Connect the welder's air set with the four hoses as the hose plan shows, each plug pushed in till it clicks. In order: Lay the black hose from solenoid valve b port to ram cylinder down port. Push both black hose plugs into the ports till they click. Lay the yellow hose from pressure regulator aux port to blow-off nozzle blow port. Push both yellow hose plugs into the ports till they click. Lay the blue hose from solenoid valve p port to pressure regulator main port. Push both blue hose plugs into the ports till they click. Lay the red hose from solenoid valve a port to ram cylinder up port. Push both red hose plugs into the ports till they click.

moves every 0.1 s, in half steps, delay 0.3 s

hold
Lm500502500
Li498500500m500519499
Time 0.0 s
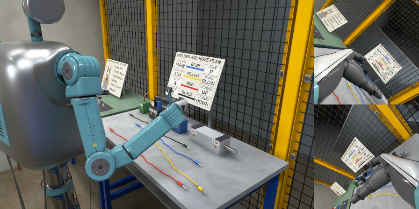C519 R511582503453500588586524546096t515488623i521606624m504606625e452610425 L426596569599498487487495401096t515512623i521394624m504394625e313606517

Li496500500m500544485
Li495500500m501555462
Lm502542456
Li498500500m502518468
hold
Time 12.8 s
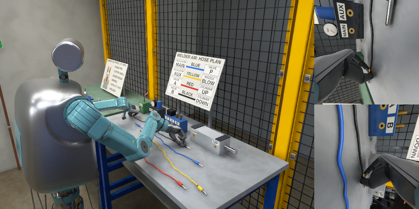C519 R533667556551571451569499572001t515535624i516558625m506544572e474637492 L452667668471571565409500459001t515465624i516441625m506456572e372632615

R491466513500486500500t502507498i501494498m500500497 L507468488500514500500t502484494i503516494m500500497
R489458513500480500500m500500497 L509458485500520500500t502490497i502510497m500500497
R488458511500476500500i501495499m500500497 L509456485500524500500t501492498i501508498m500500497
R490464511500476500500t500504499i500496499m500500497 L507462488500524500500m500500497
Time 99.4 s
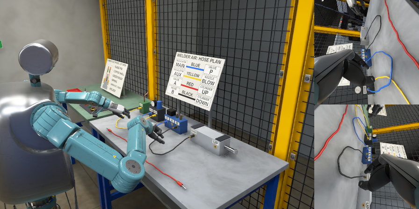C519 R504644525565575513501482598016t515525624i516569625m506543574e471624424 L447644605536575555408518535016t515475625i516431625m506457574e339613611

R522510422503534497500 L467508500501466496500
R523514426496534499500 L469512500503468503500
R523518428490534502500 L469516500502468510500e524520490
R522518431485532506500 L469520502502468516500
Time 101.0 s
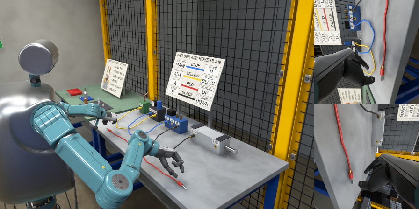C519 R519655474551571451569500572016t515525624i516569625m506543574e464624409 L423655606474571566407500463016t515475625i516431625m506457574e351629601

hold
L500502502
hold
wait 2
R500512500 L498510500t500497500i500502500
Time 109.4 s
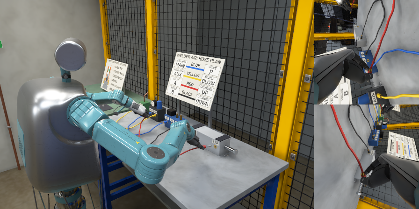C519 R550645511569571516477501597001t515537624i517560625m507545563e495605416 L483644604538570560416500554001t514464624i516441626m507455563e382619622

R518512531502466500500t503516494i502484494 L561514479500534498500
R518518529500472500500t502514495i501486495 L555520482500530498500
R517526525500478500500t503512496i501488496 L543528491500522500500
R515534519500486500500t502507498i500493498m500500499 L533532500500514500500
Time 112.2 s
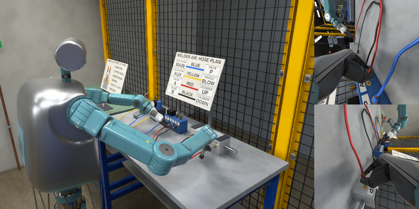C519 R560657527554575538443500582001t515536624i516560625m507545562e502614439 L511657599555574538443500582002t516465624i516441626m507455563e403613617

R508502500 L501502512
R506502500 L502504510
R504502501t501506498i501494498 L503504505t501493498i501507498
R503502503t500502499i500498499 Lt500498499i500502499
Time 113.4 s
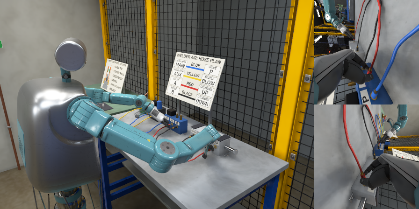C519 R563658528555575538443500582006t515533624i516563625m507545562e503615442 L512658602555574538443500582006t514467624i516438626m507455563e403613617

R498500499t500498500i500501500m500500504 L498500500499500502500t501501500m500501507
R492502494494500508500t500498500 L493502496491500513500m500500505
R487502491488500517500m500500502 L488502493484500525500m499500505
R488502493485500522500m500500502 L490502492481500530500
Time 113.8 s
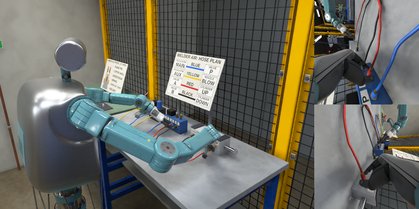C519 R563658528555575538443500582011t515529624i515565625m507544568e503615442 L512658602555574538443500582012t515472624i515434626m507456568e404613617

R490502494485500522500 L495500495479500530500
R496502499485500522500m499500502 L500500498479500530500m500500501
R502498501485500520500m499500502 L502496501480500528500
R502498501491500513500m500500502 L502498501488500517500
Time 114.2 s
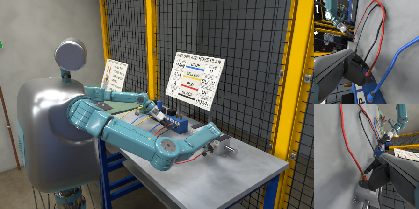C519 R560659526543585530443500582013t515527624i515566625m507544571e505612445 L509659600539588527443500582012t515473624i516434626m506457574e408610615

Rm500500502
Rm500500502
hold
L500500500
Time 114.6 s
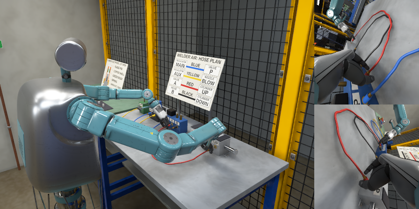C519 R560659526534591524443500582013t515527624i515566625m506543573e507610451 L509659600527595518443500582012t515473624i516434626m506457574e414607612

R499500502 L501500498
R499498504 L503500495
hold
R500500502
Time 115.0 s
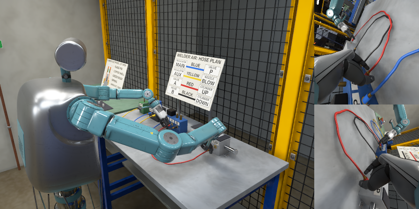C519 R560659526535591524443500582013t515527624i515566625m506543574e507610451 L509659600527595518443500582012t515473624i516434626m506457574e414607612

Rt501502500i500498500 Lt500497500i500504500
Rt500504500i500496500 Lt500495500i500507500
Ri500496500
Rt500504500i500495500 Lt500496500i501507499
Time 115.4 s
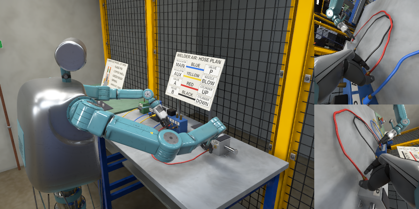C519 R560659526535591524443500582012t515528624i515566625m506543574e507610451 L509659599527595518443500582012t515472624i516434626m506457574e415607611

Rt500503500i500495500 Lt500496500i501507500
Rt500503500i500495500 Lt500496500i501506500
Rt500503500i501495500 Lt500496500i501506500
Rt500503500i501495500 Lt500499500i500503499
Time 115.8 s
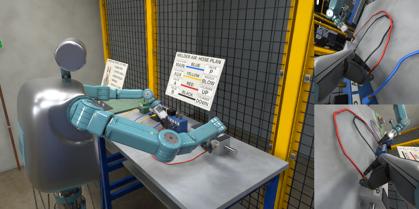C519 R560659526535591524443500582005t515532624i515561625m506543574e507610451 L509659599527595518443500582002t515467624i516443626m506457574e415607611

Rt500504500i501495500 Lt500495498i501508497m500500499
Rt500501500i500498500 L500500500t501488496i502513495m500500497
Rt500505499i500495498m500500499 Lt501484495i502515494
R500500500t501509497i502490496m500500497 Lt501482495i502514495m500500497
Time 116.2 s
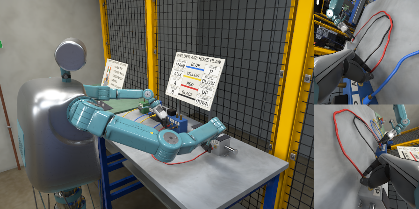C519 R560659526535591524443500582000t515535624i516556626m506543574e507610451 L509659599527595518443500582000t515467625i517447626m506457574e414607612

Rt501512496i502488495 Li503514495m500500497
R500498500t501513496i502487495m500500497 L500496500m500500497
R500494500m500500497 L500494502
R502494501m500500497 L500494502t500482495m500500497
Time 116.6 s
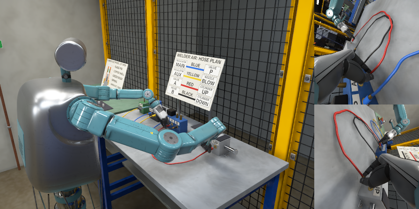C519 R560659526535591524443500582000t515536624i516555625m506544572e507610451 L509659599527595518443500582000t516467625i519449626m506457570e414607612

R507496502m500500497 L503496503
R507498502 L505498505m500500497
R509498504500500498500m500500497 L505498505
R510498506 L508498506m500500497
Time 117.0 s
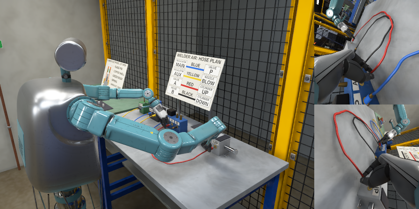C519 R560658526534591524443500582000t516536624i516555625m506544569e507609452 L509658600527595518443500582000t517467625i521449626m506456567e415607612

R510498508 L511500510
R513498509m500500497 L513500511
R515500511 L514498513m500499499
R517500510 L516498515
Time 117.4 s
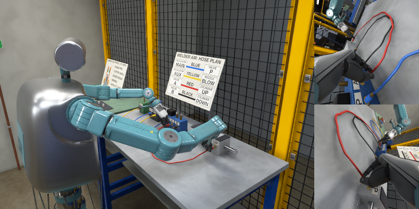C519 R561657527535591524443501582000t516536624i516555625m506544566e507609453 L510657600526595518443500582000t517466625i522449626m506456564e416607611

R515500509m500501498 L518498516
R519500510 L521500517
R519500512 L516504515502500500500
R521500511 L515500519
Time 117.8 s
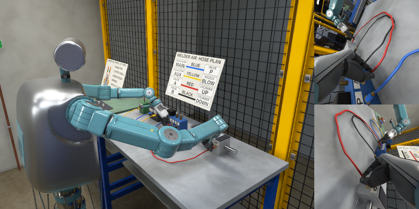C519 R563657528534591524442501582000t517536624i516554625m506544563e507608456 L511657601527595518443500582000t519466625i522448626m506456563e418606609

R522502513 L517502518
R524500513 L517502518
L515500519
R515500509 L517500518
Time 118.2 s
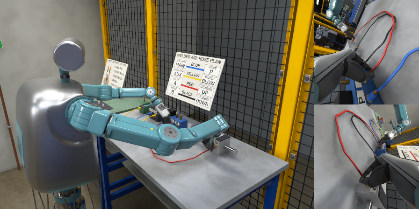C519 R564657529534591524442500582000t517536624i516554625m506545562e508607459 L513657602526595518443500582000t521465625i522448626m506456563e420605607

R517500510 L519500520
R519502510 L519500520
R519502510 L514502515
L512502514
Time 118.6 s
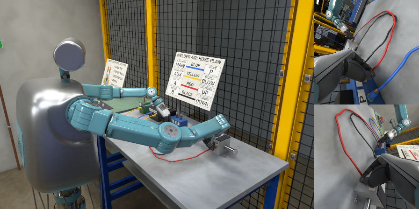C519 R565657530534591524442500582000t518536624i516554625m506545562e508607462 L514657603526595518443500582000t522465625i522447626m506456563e422605606

hold
hold
hold
R509502504 L501502506
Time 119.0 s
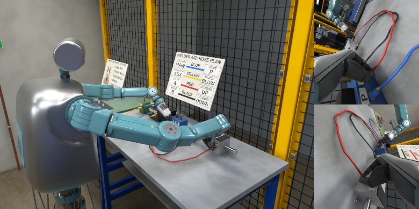C519 R565657530534591524442500581000t518536624i516554625m506545562e508606463 L515657604526595518443500582000t522465625i522447626m506456563e423604605

R502500500 L494502500
R498500499e500500475 L491502496
R493500498e501498481 L490502494
hold
R496500499 L495500497m500499500
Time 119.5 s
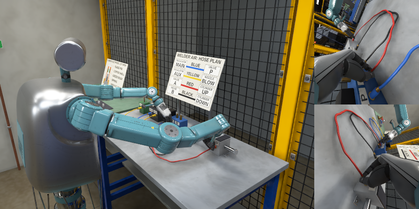C519 R565657529535591524443501582000t517536624i516554625m506545562e508607459 L514657603527594519443500582000t519464625i522447626m506456563e420605607

Rt500508497i501493497m500500502 Lt499490496i497511495m500500502
Rt500500499i500502499m500499507 Lt499499498i496500498m500502507
Rt499494500i499509500m500500507 Lt499505499i495490499m500500508
Rt500494500i499510500m500499509 Lt500506499i498487499m500499507
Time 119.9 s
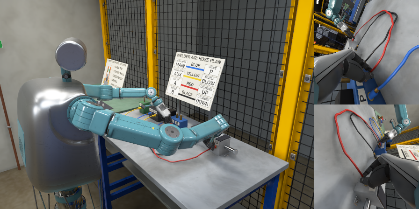C519 R564657529535590524443501582000t516536624i516554625m506545562e508607458 L514657603527594519443500582000t517464625i521447626m506455563e419606608

Rt500494501 Lt500506500i498487499m500500506
Rt500497500i499503500 Lt500503500i498494500m500500502
Rt500499500m500500502 Li499499500m500500501
R500498500t500498500i500502501 L500498498t500504500i500497500m500500501
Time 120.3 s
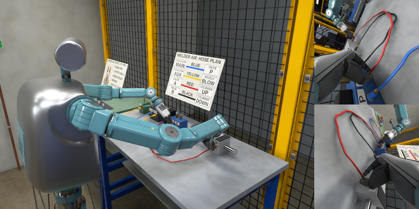C519 R564657529535590524443501582008t515531624i515563625m506544572e508607457 L513657603527595519443500582008t515469624i516438625m506455571e419606608

R498490499t500496500i500505500 L498490499i500497500
R497480497t500497500i500503500 L494480500501500498500
R489468488504500493500t500493500i500507500 L484468496506500490500t500507500i500493500e468490535
R480458478511500487500t500489500i500511500 L472458488512500483500t500511500i500489500
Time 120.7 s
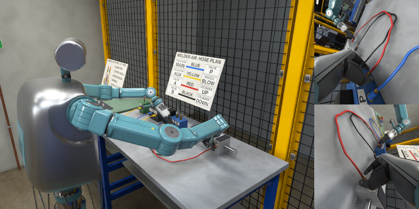C519 R564657529535591524443501582012t515528624i515566626m506544574e508607457 L513657602527595519443500582013t515473624i515433625m506456574e419605608

R472452470514500482500t500489500 L462454481517500477500
R469452467515500478500t500493500 L458452480520500472500
R467454467517500477500 L456454480519500470500
R467456469517498477500i500501500 L455456478519502470500
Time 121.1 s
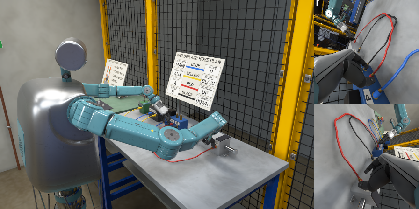C519 R561649526541587528443500582025t515519625i515575625m506544575e506607443 L509649601535590525443500582026t515481624i515424625m506456574e408604618

R471462474514498482500 L464462480516502475500
R479472481511498487500 L476472486512500481500
R489484490506500492500 L488484495506500490500
R498494499501500498500
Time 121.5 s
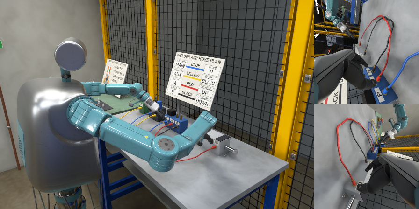C519 R555639519555575537443501582032t515514624i515579625m506544575e501604426 L501639597553576538443499582032t515485624i515421625m506456574e395603625

hold
L500502500500500500500
hold
hold
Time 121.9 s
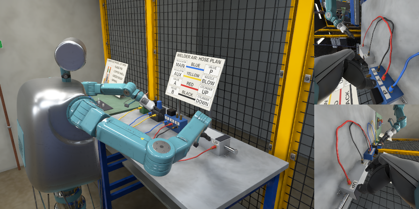C519 R553636518558571540443500582032t515514624i515579625m506544575e500604423 L498636596558571540443500582032t515485624i515421625m506456574e393604626

hold
hold
hold
hold
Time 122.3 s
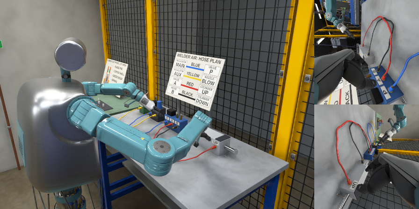C519 R553636518558571540443500582032t515514624i515579625m506544575e500604423 L498636596558571540443500582032t515485624i515421625m506456574e393604625

hold
hold
hold
hold
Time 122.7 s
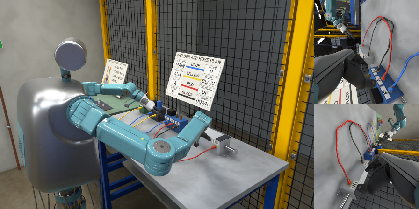C519 R553636518558571540443500582032t515514624i515579625m506544575e500604423 L498636596558571540443500582032t515485624i515421625m506456574e393604625

hold
hold
hold
hold
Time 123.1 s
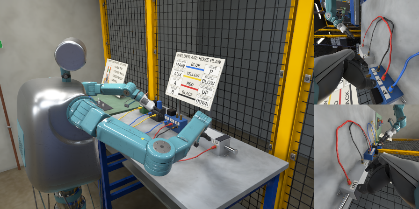C519 R553636518558571540443500582032t515514624i515579625m506544575e500604423 L498636596558571540443500582032t515485624i515421625m506456574e393604625

done
